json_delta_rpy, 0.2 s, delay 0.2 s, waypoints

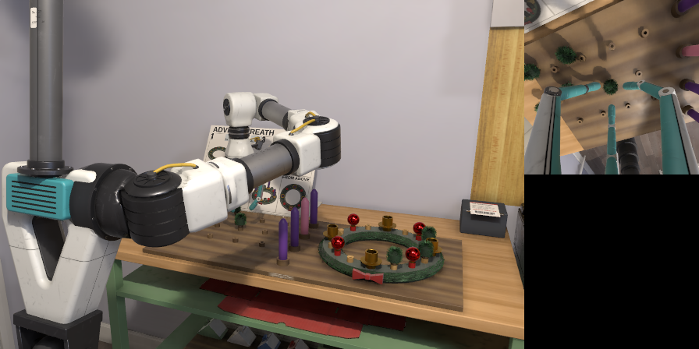R 614 -94 939, 0 0 -100, -76 -65 0, 51, tips 0 -32 199, 27 16 199, -27 16 199. Base. Camera -540 -656 1371, 89 38 -25, 39 -92 -1

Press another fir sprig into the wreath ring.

{"arm": {"position": {"x": 0.0, "y": 1.7, "z": -5.4}, "rotation": {"roll": 0.5, "pitch": 0.2, "yaw": 0.8}, "thumb": {"thumb_x": 0.0, "thumb_y": 0.3, "thumb_z": -0.2}, "index": {"index_x": 0.2, "index_y": 0.0, "index_z": 0.0}, "middle": {"middle_x": -0.2, "middle_y": 0.0, "middle_z": 0.0}}, "base": {"forward": 0.0, "left": -0.1, "turn_left": 0.0}}
